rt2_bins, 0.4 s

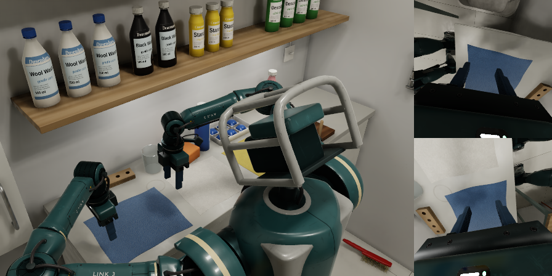R 460 1 141, 0 6 -100, -100 5 0, 55. L 432 256 120, 0 -6 -100, 100 -3 0, 57. Base. Camera -303 515 916, 63 -54 -56, -65 -76 0

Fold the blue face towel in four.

0 133 129 114 128 128 128 127 138 127 117 128 128 128 123 128 128 128
